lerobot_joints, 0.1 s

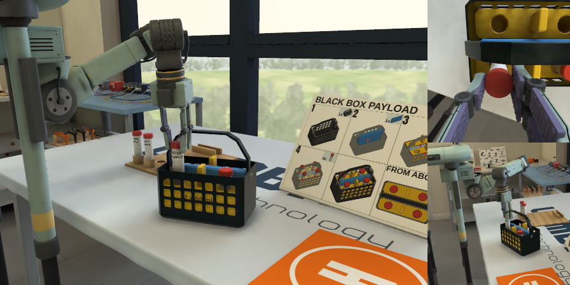R joints 0 112 73 130 66 93 -151, 359 -316 190, 10 2 -99, 31 -95 1, 31. Torso joints 615. Base. Camera -305 -938 414, 77 59 -24, 61 -79 -1
{"j1.pos": 0.3, "j2.pos": 111.8, "j3.pos": 72.8, "j4.pos": 129.5, "j5.pos": 66.1, "j6.pos": 93.4, "j7.pos": -150.8, "grip.pos": 26, "t1.pos": 615.3, "forward.pos": 0.0, "left.pos": 0.0, "turn_left.pos": 0.0}

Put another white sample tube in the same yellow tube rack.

{"j1.pos": 1.6, "j2.pos": 108.3, "j3.pos": 76.3, "j4.pos": 131.5, "j5.pos": 70.8, "j6.pos": 92.8, "j7.pos": -153.0, "grip.pos": 19, "t1.pos": 615.9, "forward.pos": -0.1, "left.pos": -0.1, "turn_left.pos": 0.0}
